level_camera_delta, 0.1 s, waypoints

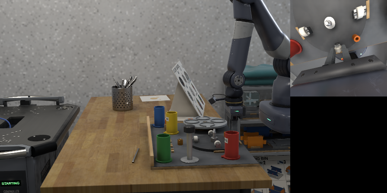R 342 480 1664, 0 100 0, -2 0 100, 23. Base. Camera 534, -1 19 98, 100 3 0

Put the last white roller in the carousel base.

R500508500501500500498 B500500500
